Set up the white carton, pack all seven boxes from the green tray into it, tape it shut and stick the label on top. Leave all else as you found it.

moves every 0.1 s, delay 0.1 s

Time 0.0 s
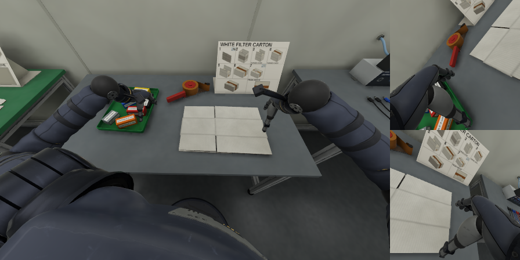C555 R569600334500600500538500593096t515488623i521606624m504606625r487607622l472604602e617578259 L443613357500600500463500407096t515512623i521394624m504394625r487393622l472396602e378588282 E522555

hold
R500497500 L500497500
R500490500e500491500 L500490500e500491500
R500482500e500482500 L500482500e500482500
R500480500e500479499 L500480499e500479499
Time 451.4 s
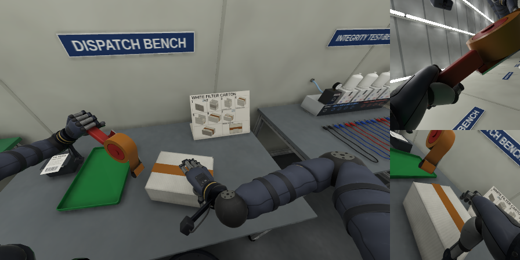C542 R495620311485595525452470582096t515470611i521623612m504626611r488627608l471620589e594573297 L409580359572492569455570555000t536435602i520465573m506466571r491470567l480470565e367566272 E507541

R507485514497501498500t500496498i500503499 L526508502485511502500
R507484515498501498500t500497498 L528508503485510502500
R508484515498501499500t500498499 L529508504484508503500t498490493m499491485
R508485514497501499500 L529509503483507505500
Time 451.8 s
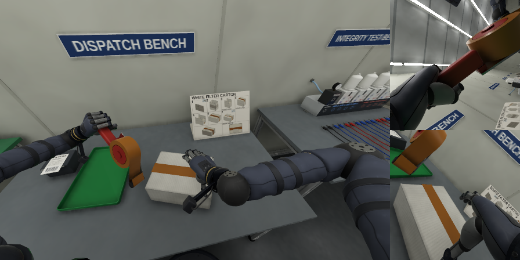C542 R499613317488597522453475584096t515468610i521625611m504626612r488627608l471620589e598566297 L422585360582509556460579546000t536436602i519465573m506466571r491470567l480471564e369568276 E507541

R507484514498501499500 L531509502483505506500
R507485515498501499500 L532509502483502506500i502490480
R507485515498501499500 L532509503483499507500
R507484515498502499500 L532509502483497507500
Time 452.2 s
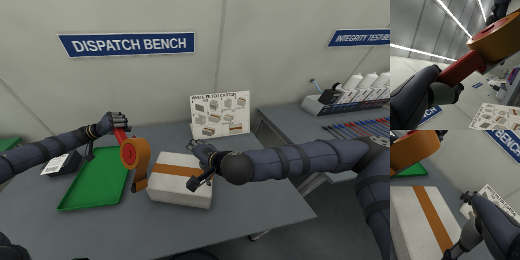C542 R502607324489598518454479586096t515468611i521626611m504626612r488627608l471620589e600560296 L436590361583529547454584529000t536435602i520465573m505466571r491470567l480471564e369567278 E507541

R507484514497502499500e503483499 L531508501484494506500
R507485514497501498500e503482498 L529508501485492506500e498497497
R507485515498501498500 L528508501485490506500
R507485515498501499500 L527507501485489506500t497490494
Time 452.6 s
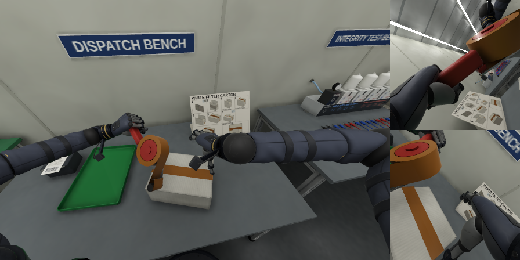C542 R505600330492599514455483588096t515468611i521626611m504626612r488627608l471620589e601553295 L449595362575548546443582506000t536436602i520465573m505466571r491470567l480471564e369566277 E507541

R507484515498501499500 L526506501486488505500
R508484514498501499500 L525506501487487503500
R507484514498501499500 L523506501487486502500
R507485515498502499500 L522505501487486502500
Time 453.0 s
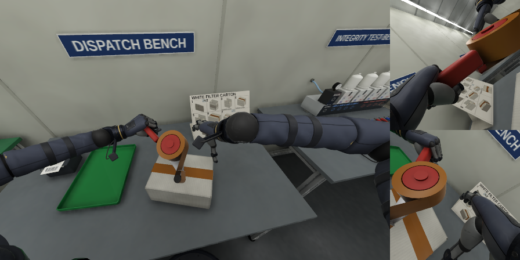C542 R508593337494599511456487589096t515468611i521626611m504626612r488627608l471620589e602548294 L460599363562562548439576479000t536436602i520465573m505466571r491470567l480471564e369566277 E507541

R507485515497502498500 L522505500488486502500t498490494
R507485515 L522506499489486502500l498489481
R507485514498501499500 L522507499488486502500e512539504
R507484514498501499500 L520506500488486501500
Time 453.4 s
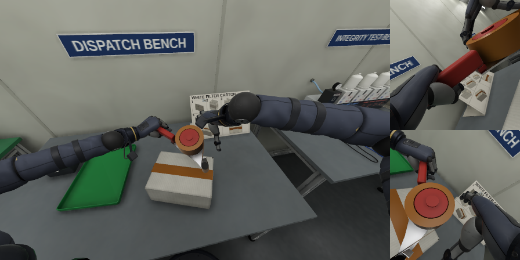C542 R512586344496600507458492590096t515468611i521626611m504626612r488627608l471620589e602544294 L469603363548573548443568454000t536436603i520465573m505466571r491470567l480470564e372578279 E507541

R507484515498501498500 L519504501490485499500
R507485515497501498500e495489501 L518504502490484499500l497489481
R506485514497501499500 L518504502490484499500
R506485514498502499500 L519504501490485499500
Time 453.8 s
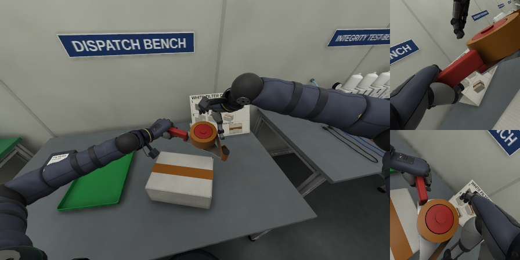C542 R515579350498600503459497591096t515468611i521626611m504626612r488627608l471620589e600540295 L477606364536581546455558432000t536436603i520465573m505466571r491470567l480470564e382592285 E507541

R507485515498502499500 L519505501490485499500
R507486513498501499500 L517503501491487499500
L510500500495493498500
hold
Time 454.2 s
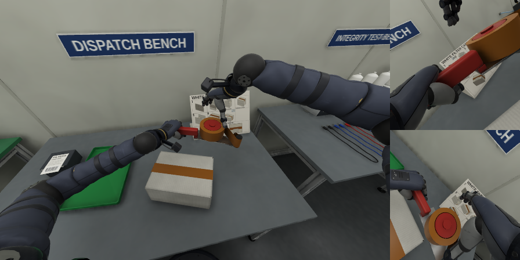C542 R517573356500600500461500592096t515468611i521626611m504626612r488627608l471621589e597538295 L484608365527587541471548417000t536436603i520465573m505466571r491470567l480471564e393600291 E507541

R499499499 Lr498488482
L499499499
hold
R501506501
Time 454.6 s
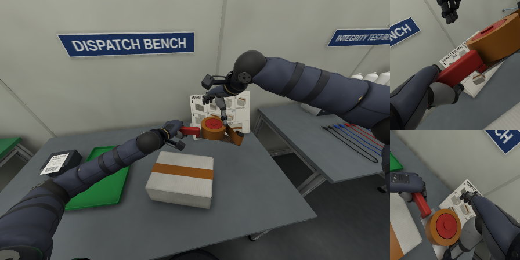C542 R518573356500600500461500592096t515468611i521626611m504626612r488627608l471621589e598538295 L484608365527587541471548417000t536436603i520465573m505466571r491470567l480471564e393600291 E507541

R501524504500498500500
R501538506500497499500 L500498499
R501539504e502517502
R500531501e503511500
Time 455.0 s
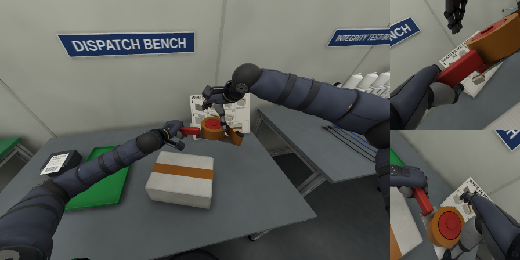C542 R518585358501600500459501591096t515468611i521626611m504626612r488627608l470621589e598545296 L484608365527587541471548417000t536436603i520465573m505466571r491470567l480471564e393600291 E507541

R500521499
R500513498
R500507499
hold
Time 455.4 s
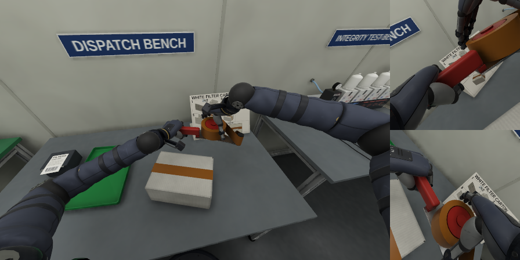C542 R518594358501600500459501591096t515468611i521626611m504626612r488627608l470621589e599548296 L484608365527587541471548417000t536436603i520465573m505466571r491470567l480471564e393600291 E507541

L500498500500499498500i501491480
L500498499
hold
R500499499
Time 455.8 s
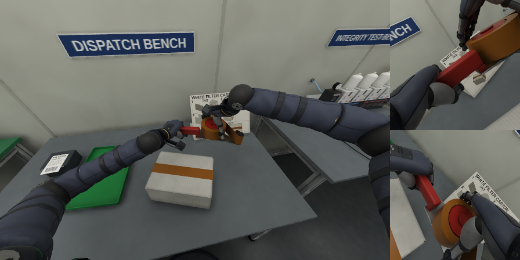C542 R518594358501600500459500591096t515468611i521626611m504626612r488627608l470621589e599548296 L484608365526587542472548417000t536436603i519465573m505466571r491470567l480471564e394600291 E507541

hold
R500498499
hold
Lm499491486l496489482
hold
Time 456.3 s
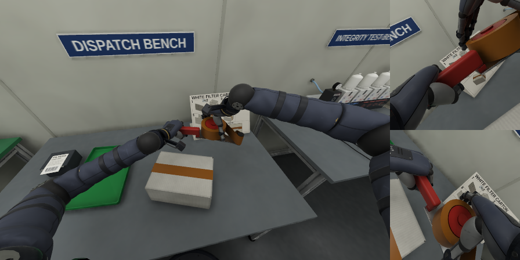C542 R518593358501600500459500591096t515468611i521626611m504626612r488627608l470621589e599548296 L484608365526587542472548417000t536436603i519465573m505466571r491470567l480471564e394600291 E507541

hold
Rt500504503i500494504m500496504r500494504l501495505 Ll497489482
hold
Rt500504503i500495504m500495504r500495504l501495505
Ri500496503m500495504r500496503l500495504
Rt500502501i500496503m500495504r500496503l500495504
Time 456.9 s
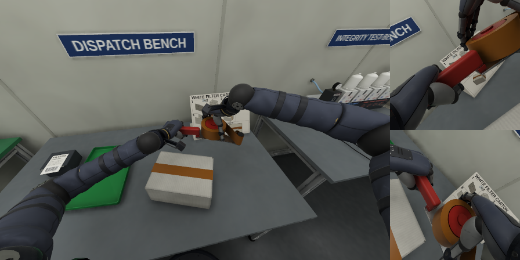C542 R518593358501600500459500591096t515473614i521620615m504621616r488621613l472615595e599548296 L484608365526587542472548417000t536436603i519465573m505466571r491470567l480471564e394600291 E507541

Rt500502501i500495503m500495503r500495503l500495504
Rt500503502i500495503m500494503r500496503l500495504
Rt500504502i500501499m500495503r500496503
Rt500504503i500502499m500495503r500496503l500493504 L500498500500500498500
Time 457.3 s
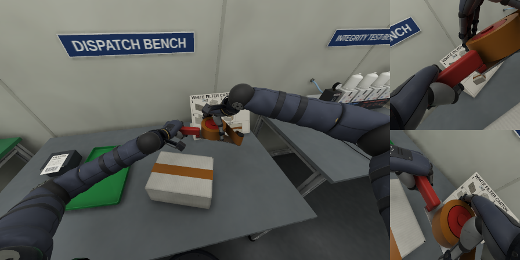C542 R518593358501600500459500591096t515476616i521615618m504614621r488615617l472608600e599548296 L484609364526587542472548417000t536436603i519465573m505466571r491470567l480471564e394600291 E507541

Rt500504503m500496503r500495503 Lt497490493
Rt500504502m500498501r500494503
Rt500504502m500500499r500494502l500501500 Li502491480l498489482
Rt500506503r500499500
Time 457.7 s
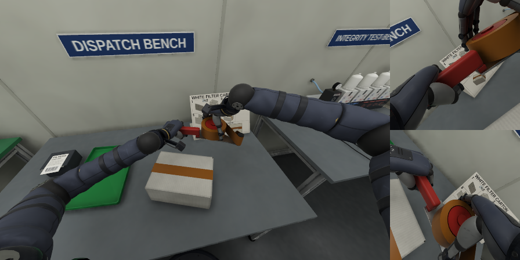C542 R518593358501600500459500591096t515482620i521617617m504611623r488609620l472602603e599548296 L485608365526587542471549417000t536436602i519465573m505466571r491470567l480471564e393600291 E507541

Rr500501500l501500500
Rt500504502l501498501 Lm500491485
Rt500505502m500501500 Lt498490494
Rt500507502i500496502m500499501r500499500l500505497 Ll497489481
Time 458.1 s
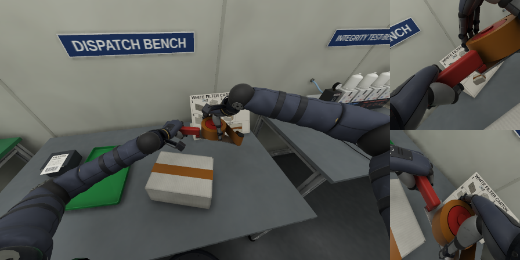C542 R518593358501600500459500591096t515486622i521617617m504612622r488610620l472602603e599548296 L484608365526587542471549417000t536436602i520465573m506466571r491470567l480470565e393600291 E507541

Rt500518504i500491504m500495501r500498500
Rt501529504i500486505m500491502r500495501
Rt501528503i499486505m500490502r500494502 L500498499t497490494r497488482l497489482
Rm500490501
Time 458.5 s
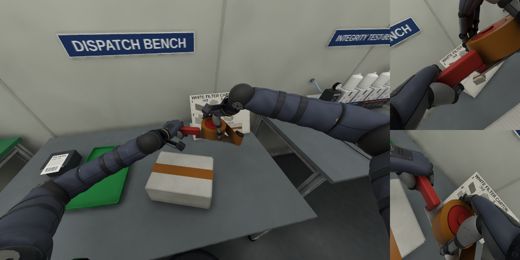C542 R518593358501600500459500591096t515495624i521613619m504611622r487609620l472607600e599548296 L484609365526587542471548417000t536436603i520465573m506466571r491470567l480471564e393600291 E507541

Rt500522502m500489501r501494502
R500500500500500500500r501493502
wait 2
R500500499500500500500
L500499499501500500500t498499499i501494491m500496495r499493492l499493491
Lt499502502i501497498m500496497
Lt498513511i501498521m500498508r499496500l500496494
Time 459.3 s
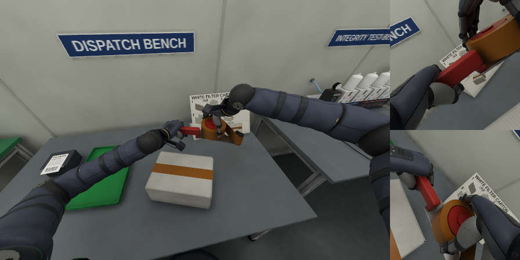C542 R518593358500600501458500591096t516494624i521613619m504611622r487609620l472607600e599548296 L484609365525587542471548417000t536437603i520465574m506466572r491469568l480469566e394600291 E507541

Lt492537522i502477546m499478539r498492525l500498508
Rt498523502r502494502 L500500499501500500500t485560519i503439549m499451551r496460551l497482534
Lt483556508i501434527m499435538r497431547l492448541
Lt488534499i499459503m499457514r498437523l491433524
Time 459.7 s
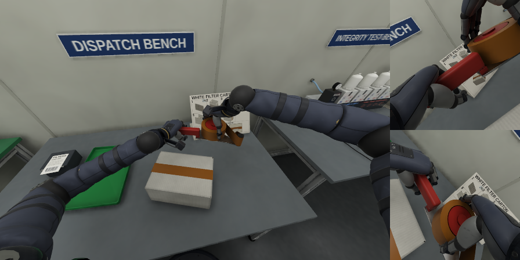C542 R518594358500600500458500591096t516494624i521613619m504611622r487609621l472607600e599548296 L485608365527587542472548417043t526486627i522422628m505432621r489446612l477460592e394600291 E507541

Lt492517496i499484497l497453502
Lm500489499r500488498l501479494
Ri499490503 Lm500491499l501490495
Lt500502499i500498499l500494497
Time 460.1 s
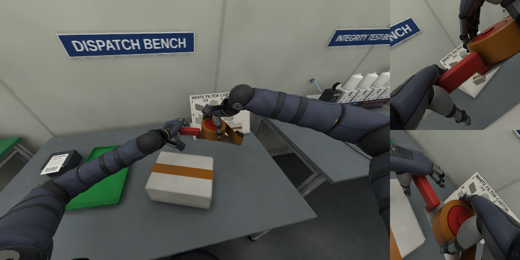C542 R518594358501600500458500591096t515494624i521613619m504611622r487609621l472607600e599548296 L485608365526587542471549417096t515511623i521396625m504397626r487395622l472400605e394600291 E507541

hold
L499487500
L499469499
L500459499
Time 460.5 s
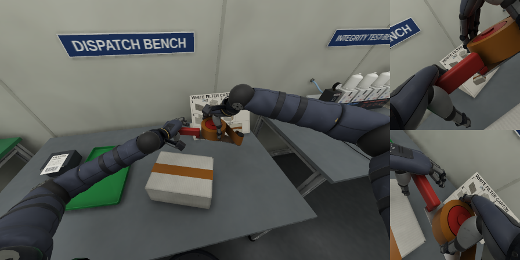C542 R518594358501600500458500591096t515494624i521612619m504611622r487609621l472607600e599548296 L484604365526587542472549417096t515512623i521398625m504394625r487394622l472396602e394597293 E507541

L500458499
L485467502
L464480504e470477486
L451487505
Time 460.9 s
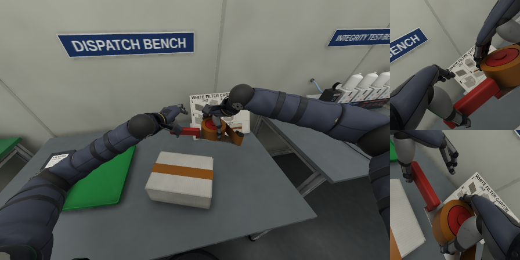C542 R518594358500600500458500591096t515494624i521612619m504611622r487609621l472607600e598548296 L479589365526587542471549417096t515512623i521398625m504394625r487394622l472396602e388589294 E507541

R498498499 L448488505
L465492504
Rt498523503i498492503m501489502 L487496502
hold
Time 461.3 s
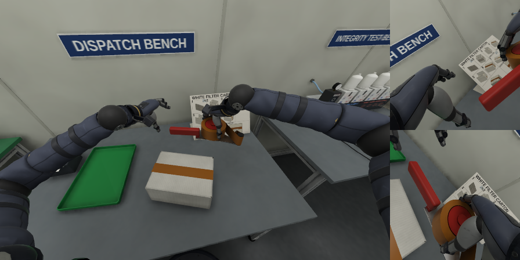C542 R518594358501600500458500591096t515494624i521612619m504611622r487609621l472607600e599548297 L462585368526587542472549418096t515512623i521398625m504394625r487394622l472396602e378582286 E507541

hold
hold
hold
L500500498
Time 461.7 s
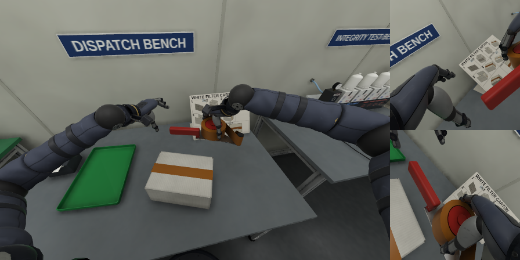C542 R518594358501600500458500591096t515493624i521613619m504611623r487609621l472607600e599548296 L462585368526587542471549417096t515512623i521398625m504394625r487394622l472396602e378582286 E507541

L501500498
hold
L500499499
hold
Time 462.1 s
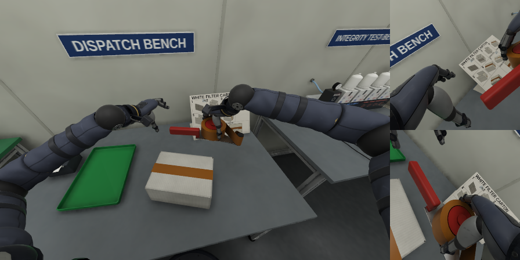C542 R518594358501600500458500591096t515494624i521613619m504611623r487609621l472607600e599548296 L462585367526587542471549417096t515512623i521398625m504394625r487394622l472396602e378582286 E507541

hold
hold
hold
hold
Rt497523502i498492503r503493502
hold
hold
L500500499
hold
hold
hold
Rt499522503r502492502
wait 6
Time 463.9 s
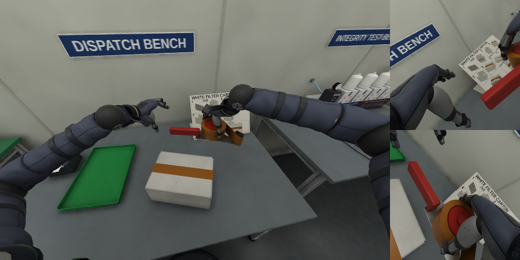C542 R518594358501600500458500591096t514493624i521613619m504611623r487609621l472607600e599548296 L462585367526587542471549417096t515512623i521398625m504394625r487394622l472396602e378582286 E507541

B500500502
B499500508
B498500518
B498500528
R498498499t500523502i498493502r502492502 L497499499 B497500538
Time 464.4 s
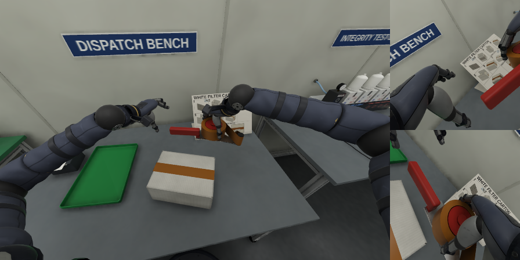C542 R518594358500600500458500591096t514493624i521613619m504611623r487609621l472607600e597548298 L462585367526587542471549417096t515512623i521398625m504394625r487394622l472396602e377582284 E507541

B496500546
R498498499 B495500554
B494500560
Rr502491503 L499499498 B494500566
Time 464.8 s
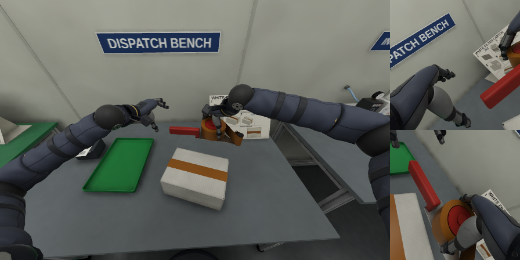C542 R517594358500600500458500591096t515494624i521612619m504611623r487608621l472607600e596548298 L462585367526587542471549417096t515512623i521398625m504394625r487394622l472396602e376582282 E507541

R499498499 B494500571
B493500575
Rr502494502 B493500578
B493499579
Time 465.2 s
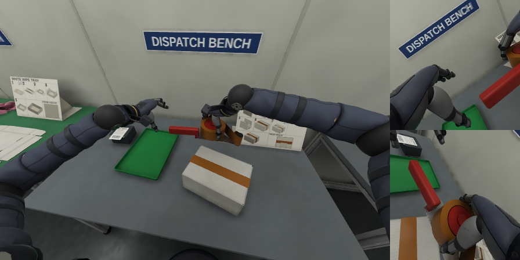C542 R517594358501600500458501591096t516494624i520612619m504610623r487608621l472607600e596548299 L462585367526587542471549417096t515512623i521398625m504394625r487394622l472396602e375582281 E507541

B492499579
R500498499t497521502 L500500499 B492500577
B493500575
B494500572
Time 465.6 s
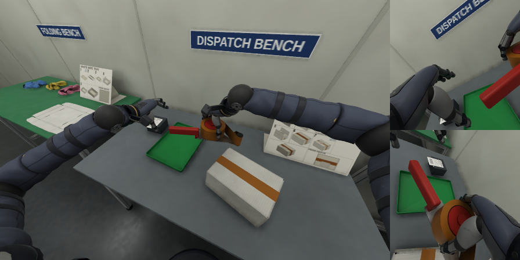C542 R517594358501600500458501591096t515494624i520612619m504611623r487609621l472607600e596548299 L462585367526587542471549417096t515512623i521398625m504394625r487394622l472396602e376582281 E507541

B494500567
B495500560
R501498499 L501499499 B495500553
B496500545
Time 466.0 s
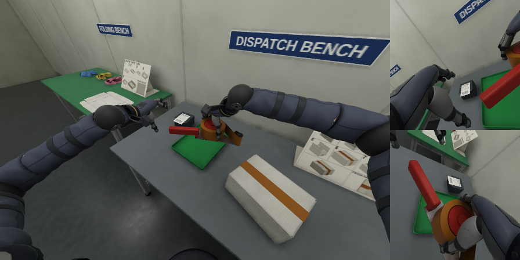C542 R517594358501600500458501591096t515494624i520612619m504611623r487609621l472607600e597548298 L462585367526587542472549417096t515512623i521397625m504394625r487394622l472396602e376582283 E507541

R502498499 B496500536
B497500527
L502499500 B498500518
R502498499 L503499500
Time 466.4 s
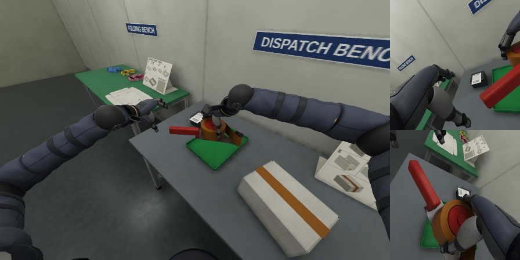C542 R518594358501600500458500591096t515494624i520612619m504611623r487609621l472607600e598548297 L462585367526587542472549417096t515512623i521397625m504394625r487394622l472396602e377582285 E507541

R502499500t497521502r503493502 L502500500
hold
hold
hold
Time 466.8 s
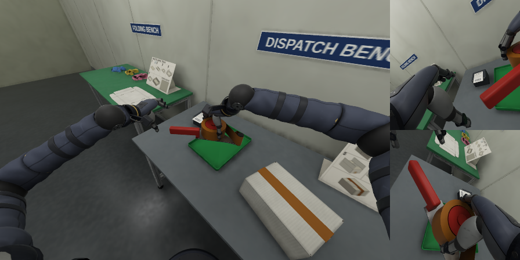C542 R518594358501600500458500591096t515494624i520612619m504611623r487609621l472607600e598548296 L462585367526587542471549417096t515512623i521397625m504394625r487394622l472396602e378582286 E507541

hold
R500500499
hold
hold
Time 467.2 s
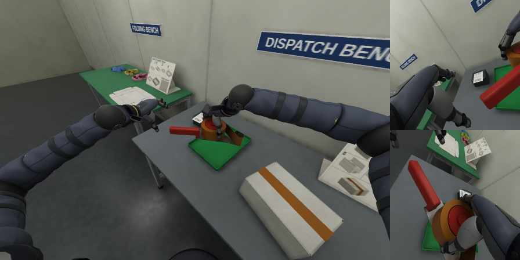C542 R518594358501600500458500591096t515494624i520612619m504611623r487609621l472607600e599548296 L462585367526587542471549417096t515512623i521397625m504394625r487394622l472396602e378582286 E507541

hold
hold
hold
R500498500
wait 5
Rt497521502i499495502m501488502r503492502
hold
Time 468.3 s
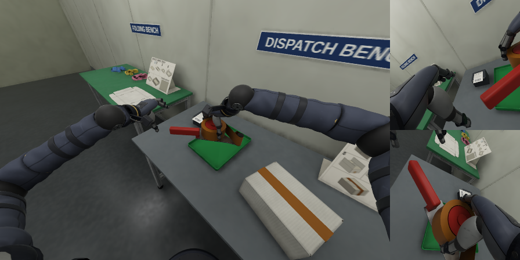C542 R518594358501600500458500591096t515494624i521612619m504611623r487609621l472607600e599548296 L462585367526587542471549417096t515512623i521397625m504394625r487394622l472396602e378582286 E507541

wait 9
Rr502491502
E496500
E477497
Rr502490503 E446493
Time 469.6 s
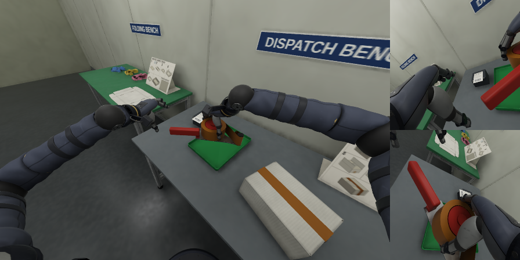C542 R517594359501600500457500590096t515494624i521613619m504611623r487609621l472607600e598548297 L461585367526587542472549417096t515512623i521396625m504394625r487394622l472396602e377582284 E506541

E413489
E389486
E379484
Rt498520503i498495502m500488502r502491502 E387485
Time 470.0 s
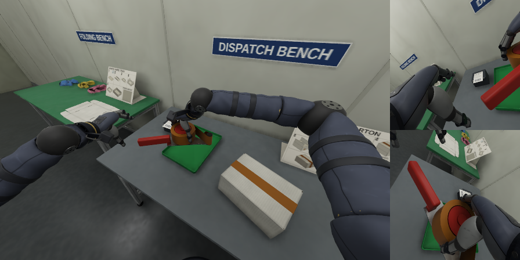C539 R468595356501600500427500568096t515494624i521613619m504610623r487609621l472607600e566549329 L413586343508587549505549413096t515512623i521396625m504394625r487394622l472396602e366583236 E485538

E411488
E445493
hold
hold
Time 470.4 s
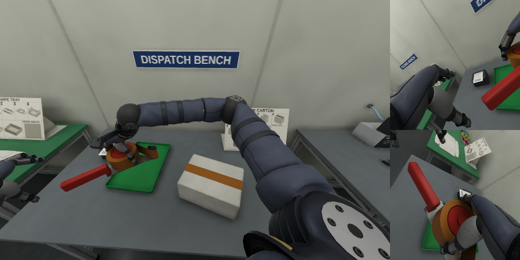C536 R424596336501600500407500537096t514493624i521613619m504610623r487608621l472607600e525550347 L377587304490587549536549420096t515512623i521396625m504394625r487394622l472396602e372584187 E463536

hold
hold
hold
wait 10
R514506515
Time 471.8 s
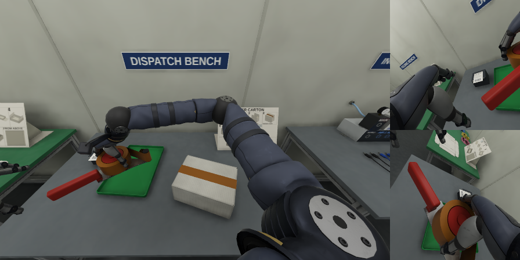C536 R422596335501600500407500536096t514493624i521613619m504610623r487608621l472607600e523550347 L376587302489587548538549421096t515512623i521396625m504394625r487394622l472396602e373584185 E462535

R528515531500501500500
R534519538
R533518537e535509503
R531517536500501501500e533506501
